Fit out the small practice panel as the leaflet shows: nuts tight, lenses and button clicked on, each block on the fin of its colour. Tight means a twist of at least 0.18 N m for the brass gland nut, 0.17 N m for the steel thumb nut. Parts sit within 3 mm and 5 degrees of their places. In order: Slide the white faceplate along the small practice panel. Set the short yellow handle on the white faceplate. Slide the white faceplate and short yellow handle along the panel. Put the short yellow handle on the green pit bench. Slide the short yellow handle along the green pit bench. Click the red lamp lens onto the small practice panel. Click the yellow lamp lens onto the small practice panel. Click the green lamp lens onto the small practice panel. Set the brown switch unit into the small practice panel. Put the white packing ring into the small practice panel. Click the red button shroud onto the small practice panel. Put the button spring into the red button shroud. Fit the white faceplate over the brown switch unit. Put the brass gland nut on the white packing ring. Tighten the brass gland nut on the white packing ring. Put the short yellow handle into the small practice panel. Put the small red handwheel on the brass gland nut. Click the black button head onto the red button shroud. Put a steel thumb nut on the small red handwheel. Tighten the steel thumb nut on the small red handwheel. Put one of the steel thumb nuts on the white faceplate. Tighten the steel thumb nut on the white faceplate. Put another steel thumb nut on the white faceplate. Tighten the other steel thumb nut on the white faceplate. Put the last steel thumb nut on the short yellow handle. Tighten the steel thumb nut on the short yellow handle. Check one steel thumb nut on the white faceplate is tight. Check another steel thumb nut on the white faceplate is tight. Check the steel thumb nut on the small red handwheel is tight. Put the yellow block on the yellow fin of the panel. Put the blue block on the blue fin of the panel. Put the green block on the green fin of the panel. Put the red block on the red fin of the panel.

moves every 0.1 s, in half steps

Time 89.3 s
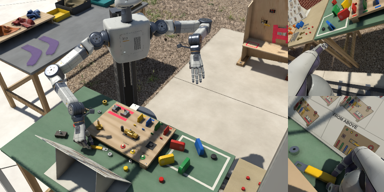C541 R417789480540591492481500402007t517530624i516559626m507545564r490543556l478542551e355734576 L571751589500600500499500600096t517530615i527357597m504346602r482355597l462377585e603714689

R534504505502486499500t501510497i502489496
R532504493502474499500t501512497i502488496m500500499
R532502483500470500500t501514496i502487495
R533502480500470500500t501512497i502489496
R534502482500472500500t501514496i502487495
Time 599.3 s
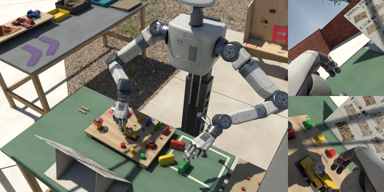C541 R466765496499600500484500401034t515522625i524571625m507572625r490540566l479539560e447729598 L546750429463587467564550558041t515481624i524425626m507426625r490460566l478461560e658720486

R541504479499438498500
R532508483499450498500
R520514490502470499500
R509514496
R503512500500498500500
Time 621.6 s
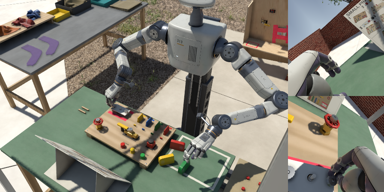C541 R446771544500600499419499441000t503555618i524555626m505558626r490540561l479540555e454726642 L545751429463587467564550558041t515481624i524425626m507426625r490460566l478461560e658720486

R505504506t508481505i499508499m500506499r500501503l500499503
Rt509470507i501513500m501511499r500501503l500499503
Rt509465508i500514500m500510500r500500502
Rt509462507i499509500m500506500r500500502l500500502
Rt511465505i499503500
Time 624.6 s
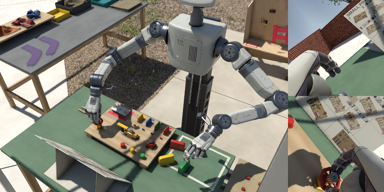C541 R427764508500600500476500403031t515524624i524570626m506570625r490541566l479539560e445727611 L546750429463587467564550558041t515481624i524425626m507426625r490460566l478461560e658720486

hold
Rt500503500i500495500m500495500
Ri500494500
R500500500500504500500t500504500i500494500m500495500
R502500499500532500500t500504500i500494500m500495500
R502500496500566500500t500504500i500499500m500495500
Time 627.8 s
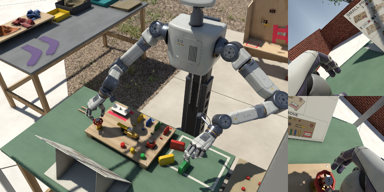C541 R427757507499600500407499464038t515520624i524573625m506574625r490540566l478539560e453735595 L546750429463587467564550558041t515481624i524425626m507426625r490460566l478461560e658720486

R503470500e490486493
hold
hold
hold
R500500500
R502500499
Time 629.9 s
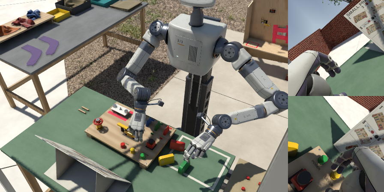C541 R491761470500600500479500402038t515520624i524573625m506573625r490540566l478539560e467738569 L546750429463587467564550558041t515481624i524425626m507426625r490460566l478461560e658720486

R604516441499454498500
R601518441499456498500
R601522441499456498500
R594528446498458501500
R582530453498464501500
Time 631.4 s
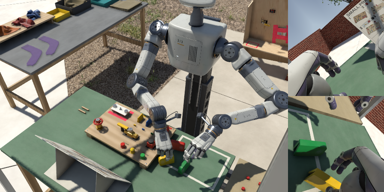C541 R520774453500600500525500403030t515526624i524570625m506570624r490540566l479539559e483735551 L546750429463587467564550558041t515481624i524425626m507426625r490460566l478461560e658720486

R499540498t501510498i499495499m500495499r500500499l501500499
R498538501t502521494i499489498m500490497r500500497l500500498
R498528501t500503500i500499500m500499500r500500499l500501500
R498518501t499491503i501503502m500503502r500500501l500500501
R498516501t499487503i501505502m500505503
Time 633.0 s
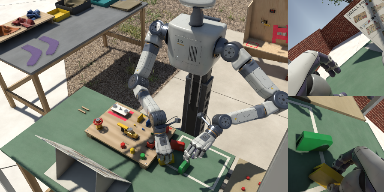C541 R520782453500600500524500403017t515531625i524563626m506563626r490540566l479539559e485737553 L546750429463587467564550558041t515481624i524425626m507426625r490460566l478461560e658720486

Rt501506498i499499499m500498499
Rt501510496i499497498m500496497r500500498l500500498
Rt501513496i499495498m500494497r500500497l501500497
Ri499494498
R500496500t501511497r500500497l501501497
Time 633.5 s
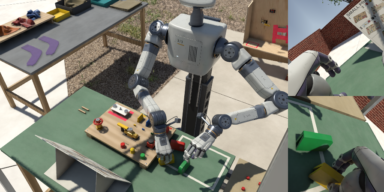C541 R520782453500600500524500403016t515532624i524563625m507563625r490540563l479539557e485737553 L546750429463587467564550558041t515481624i524425626m507426625r490460566l478461560e658720486

R500492500r500500497
R499480498l500500498
R500470500r500500497l500500498
R502458499
R503454500r500501497l500501498
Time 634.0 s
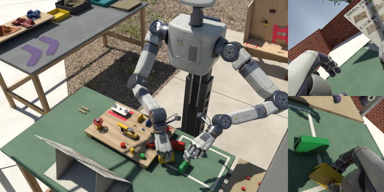C541 R520777453500600500524500403016t515532624i524563625m507563625r490540559l479540553e484736552 L546750429463587467564550558041t515481624i524425626m507426625r490460566l478461560e658720486

R502460499
hold
R500494500r499501499l500501499
R500500500
hold
R500496500t500511497r500502499
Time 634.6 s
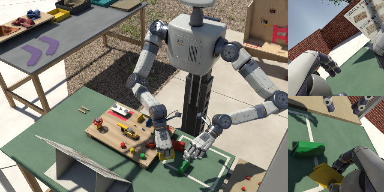C541 R520772453500600500524500403016t515532624i524563625m507563625r490542556l478542551e483734551 L546750429463587467564550558041t515481624i524425626m507426625r490460566l478461560e658720486

R498482501
R495462506500498500500e480484497
R482444529500490500500
R467434553500482500500
R454442578499474498500
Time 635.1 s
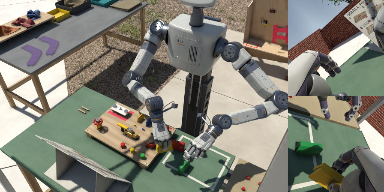C541 R516760459500600499532500405016t515532624i524563625m507563625r490543556l478542551e476732553 L546751429463587467564550558041t515481624i524425626m507426625r490460566l478461560e658720486

R447458588500470497500
R444476598502466499500
R443484601502466499500
R445490602502466499500
R441492605502466499500
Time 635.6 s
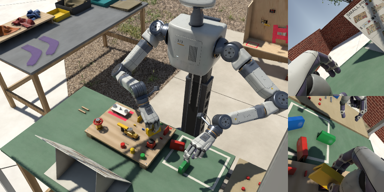C541 R502755483501600499557499418016t515532624i524563625m507563625r490543556l478542551e459732572 L546750429463587467564550558041t515481624i524425626m507426625r490460566l478461560e658720486

R443494604502466499500
R443496604500464497500
R445502602500464497500
R445508600502466499500
R450516593502468499500
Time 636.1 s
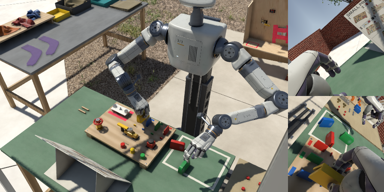C541 R489755508502600499578498438016t515532624i524563625m507563625r490543556l478542551e448729595 L546750429463587467564550558041t515481624i524425626m507426625r490460566l478461560e658720486

R456522578502472499500
R468528554502482499500
R483528528500490500500
R494520509
hold
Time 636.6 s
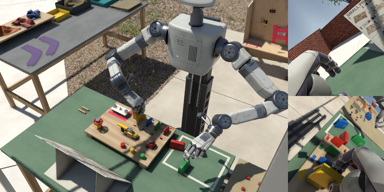C541 R483760518502600499585498448016t515532624i524563625m507563625r490543556l478542551e446727606 L546750429463587467564550558041t515481624i524425626m507426625r490460566l478461560e658720486

hold
hold
R501506502503504500500
R503512500
R504520499501504502500
R503524498
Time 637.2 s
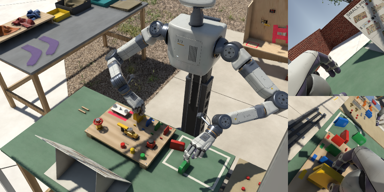C541 R484762518502600500584499446016t515532624i524563625m507563625r490543556l478542551e446728607 L546750429463587467564550558041t515481624i524425626m507426625r490460566l478461560e658720486

R503526500
R498528501
R498526501t502511497i500495499m499494498
R498524501
R500520500
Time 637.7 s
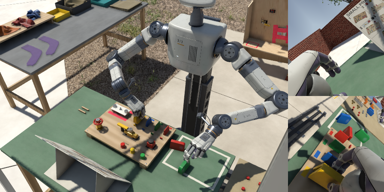C541 R484769518501600500584499445016t515532624i524563625m506563625r490543556l478542551e447730608 L546750429463587467564550558041t515481624i524425626m507426625r490460566l478461560e658720486

R500516500
R500512500
R500506500
hold
hold
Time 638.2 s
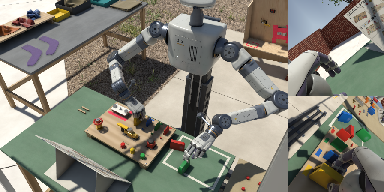C541 R484771518501600500584499445016t515532624i524563625m506562625r490543556l478542551e448731608 L546750429463587467564550558041t515481624i524425626m507426625r490460566l478461560e658720486

Rt500506499i499497499m500497499 L507504512502506496500t500496500i500502500m500502500
R500498500t501500500i500499500m500499500 L515508529507512492500t500491499i500505499m500504499r500500498l501499498
R499482498t500498500i500502500m500502500 L526514551512520486500t500496500i500502500m500502500r501500500l501500500
R493464498499504498500t500496500i500505500m500504500 L535518566515526481500t500502500m500499500r500500501
R472440493495520494500t500494500i500507500m500507500r500499502l500499502 L539522578516532475500m500499500l500500501
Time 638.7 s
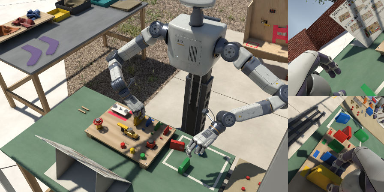C541 R483767518502600499583498444022t515529624i524567625m506565625r490543556l478541551e447730608 L551754440469593479577538551035t515477624i524428625m507427625r490460566l479461560e664710485

R448430492490538487500i500504500m500505500r500497503l500499504 L540526583515534474500i500499500
R424438490486554485500t500497500r500499505l500499503 L539528584515534474500
R414456490484562485500r500499503l501499505 L540528583514532472500
R412474489479566486500r500500502 L540530583511532472500
R413482488476566488500r500500502l501499504 L540534583511532472500
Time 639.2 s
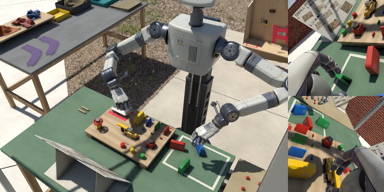C541 R464755514510598482546480413030t515525625i524569625m506569625r490541561l479540558e445724621 L562761461488599495595513530037t515479624i524427625m507427625r490460566l479461560e669697486

R415488487477566493500r500500502l500500502 L533540573509528476500
R414490485476568495500r500500502 L526546561506524478500
R416494486475568497500r500500502l500500501 L513544538505516486500
R418496487474566499500r500500502 L506536518
R424496485475562504500r500500502 L501520504
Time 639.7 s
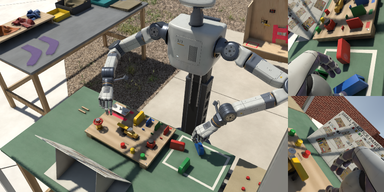C541 R443752510497592460492460409030t515525625i524569625m506569625r490541565l478539560e449725633 L567771472500600500599500516037t515479624i524427625m507427625r490460566l479461560e669699486

R434494485478556504500
R449496489484544505500r500499501
R465500494491530504500
R483502498495516504500
hold
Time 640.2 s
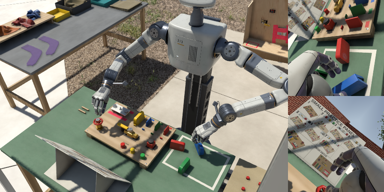C541 R433751508483587453469450419030t515525625i524569625m506569625r490540566l478539560e459739630 L567771472500600500599500516037t515479624i524427625m507427625r490460566l479461560e669699486

hold
hold
L499512496499498498500t500496500i500504500m500504500
L500524493t500495500i500502500m500502500r500500499l500500499
L501538494t500496500i500503500m500503500r500500499l500500499
L499540496t500494499i500503500m500502500
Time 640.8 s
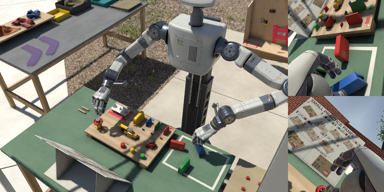C541 R433751508482587453469450419030t515525625i524569625m506569625r490540566l478539560e460739630 L567775471500600500599500517030t515475624i524430625m506430625r490460566l479461559e668701486

L499536498t499500500i500501500m500499500r500500501
L499528498t500501500m500500501r500500501l500500501
L502518499
L502512499m500501500
hold
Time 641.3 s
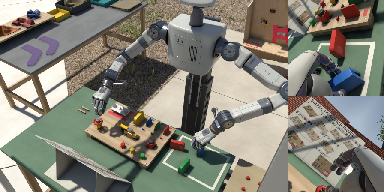C541 R433751508482587453469450419030t515525625i524569625m506569625r490540566l478539560e460739630 L567782471500600500599500517029t515475624i524431625m506431626r490460566l478461560e667705486

hold
hold
Lt500496500i500505500m500505500
hold
Lt500496500i500505500m500505500
Lt500496500i500505500m500505500
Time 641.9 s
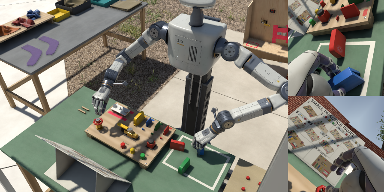C541 R433751508482587453469450419030t515525625i524569625m506569625r490540566l478539560e460739630 L567782471500600500599500517021t515471624i524436625m506436625r490460566l478461560e667705486

Lt500496500i500505500m500505500
Lt500501500i500506500m500501500
Lt500497499i500502499m500501499r500500499l501500499
Lt500492497i499502498m500503498r500500498l501500498
Lt501486496i499503498m499505497r500500497l501500497
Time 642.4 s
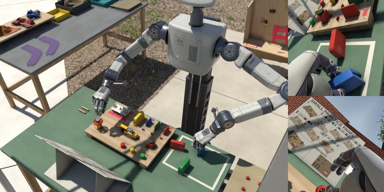C541 R433751508482587453469450419030t515525625i524569625m506569625r490540566l478539560e460739630 L567782471501600500599500517017t515471624i524439625m507438625r490460565l479461559e667705486

Lt501488497m499505498r500500497
Lt501490498i499505499r500500497l501500497
L498494501r500500497
L498486501r500500497l500500498
L498474501r500500497l500500498
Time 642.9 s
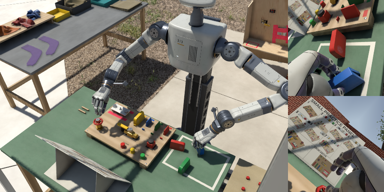C541 R433751508482587453469450419030t515525625i524569625m506569625r490540566l478539560e460739630 L567781471500600500599500517016t515469624i523438625m506438625r490460561l479461555e667704486

L500464500
L500456500m500505498r500499497l500499498
L500454500
L500470500
Lr500499499l500499499
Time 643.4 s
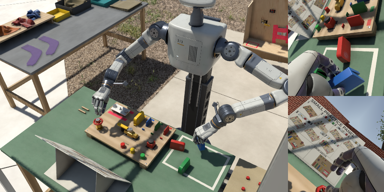C541 R433751508482587453469450419030t515525625i524569625m506569625r490540566l478539560e460739630 L567771471500600499599500517016t515469624i523438625m506438625r490459557l479460552e669700486

L500498500
L500500500
Lr499499499l500499499
L498492501
L492476503500502500500
L472460513500508500500
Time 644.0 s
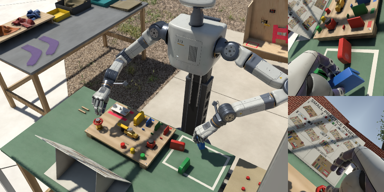C541 R433751508482587453469450419030t515525625i524569625m506569625r490540566l478539560e460739630 L566769471501600500599500516016t515469624i523438625m506438625r490458556l478458551e669699485

L441454532500518500500
L414458545501526502500
L402468552501532502500
L397476553500532500500
L398482555500532500500e391558459
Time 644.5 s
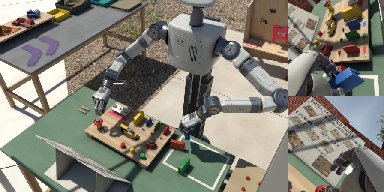C541 R433751508482587453469450419030t515525625i524569625m506569625r490540566l478539560e460739630 L547760482500600500600500495016t515469624i523438625m506438625r490458556l478458551e653712478

L398484555500532500500
L397488553501532502500
L396490551501532502500
L398492550501532502500
L397494553500534500500
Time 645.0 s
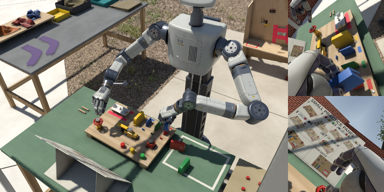C541 R433751508482587453469450419030t515525625i524569625m506569625r490540566l478539560e460739630 L521758495500600501595500468016t515469624i523438625m506438625r490458556l478458551e623723471

L397494553500532500500
L400498553500532503500
L409504549500528503500t500490497r500499500
L429512539501522502500
L458518524500514500500
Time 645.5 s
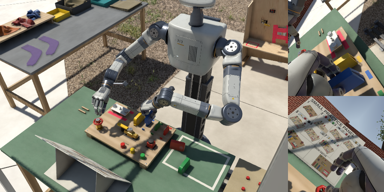C541 R433752508482587453469450419030t515525625i524569625m506569625r490540566l478539560e460739630 L498758507500600501583501445016t515469624i523438625m506438625r490457556l478458551e595725473

L483518511
hold
L500504500
hold
hold
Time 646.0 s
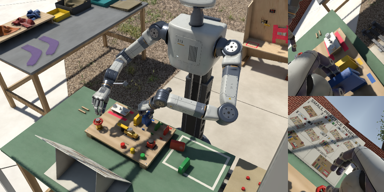C541 R433751508482587453469450419030t515525625i524569625m506569625r490540566l478539560e460739630 L496761509500600501582501443016t515469624i523438625m506438625r490457556l478458551e592726474

L500500500501500502500
L500500503503500500500
L500504503
L500506503
L501514502
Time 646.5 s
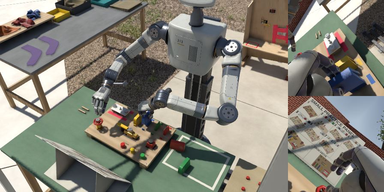C541 R433751508482587453469450419030t515525625i524569625m506569625r490540566l478539560e460739630 L496761509499600502582501443016t515469624i523438625m506438625r490457556l478458551e593727474

L503520500
L502526499
L502526499
L500526500
L501522502
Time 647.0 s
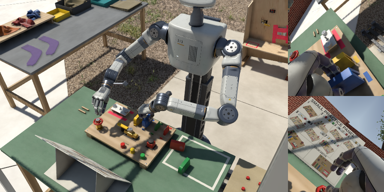C541 R433751508482587453469450419030t515525625i524569625m506569625r490540566l478539560e460739630 L496767509500600502582501443016t515469624i523438625m506438625r490457556l478458551e594729476

L498518501
L500514500
L500510500
L500508500
L500504500
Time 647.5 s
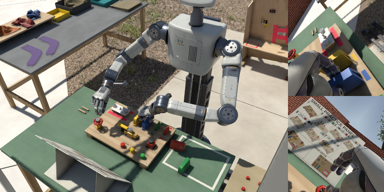C541 R433751508482587453469450419030t515525625i524569625m506569625r490540566l478539560e460739630 L496771509499600502582501443016t515469624i523438625m506438625r490457556l478458551e594731476

hold
hold
Lt500493498i500504499m500503499
Lt500498500i500501500m500501500
L500498500t500501500i500499500m500499500
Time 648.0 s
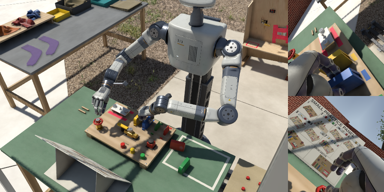C541 R433751508482587453469450419030t515525625i524569625m506569625r490540566l478539560e460739630 L496771509499600502582502443017t515470624i524438626m506438625r490457556l478458551e594731477

Lt500503500i500497500m500497500
Lt500505500i500495500m500495500
Lt500509500i500490500m500490500r500502503l501502502
Lt500507500m500492500r500503504l500501503
Lr500502506l501502506
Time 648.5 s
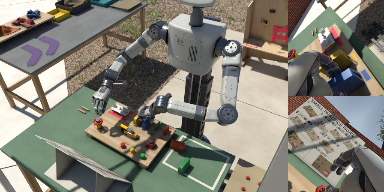C541 R433751508482587453469450419030t515525625i524569625m506569625r490540566l478539560e460739630 L496771509499600502582502443036t515479624i524428626m506428625r490460559l478459553e594731476

Ll500501504
hold
L500496500r500500502l500500502
L502482499r500500502
L505464494r500500502
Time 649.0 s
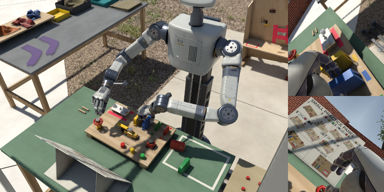C541 R433751508482587453469450419030t515525625i524569625m506569625r490540566l478539560e460739630 L496768509499600502582502443038t515480624i524427626m506427625r490460564l478461558e594730476

L519448473r500500502l501500501
L536440448l501500501
L552448423500502500500
L562462413500504500500e563462470
L564478409
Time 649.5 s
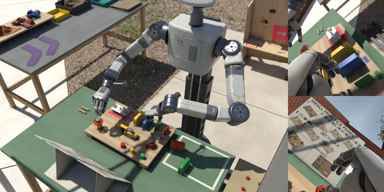C541 R433751508482587453469450419030t515525625i524569625m506569625r490540566l478539560e460739630 L507757493499600501581502441038t515480624i524427626m506427625r490460566l479461559e604723470

L563486407499502498500
L563492404499504498500
L565496403
L565500403
L566504405500502500500
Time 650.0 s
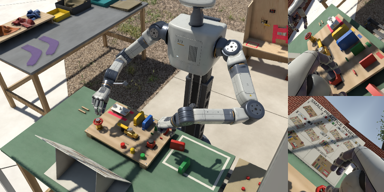C541 R433751508482587453469450419030t515525625i524569625m506569625r490540566l478539560e460739630 L523755470499600501580501440038t515480624i524427626m506427625r490460566l479461559e618718467

L565510408499504498500
L565516410499504498500
L563524412499504498500
L560534414
L550552430
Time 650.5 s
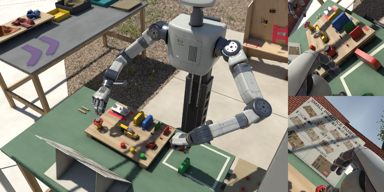C541 R433751508482587453469450419030t515525625i524569625m506569625r490540566l478539560e460739630 L539761448500600501578501438038t515480624i524427626m506427625r490460566l479461559e626715468

L536564445499502498500e500506503
L520558470
L507540490
L501522502
hold
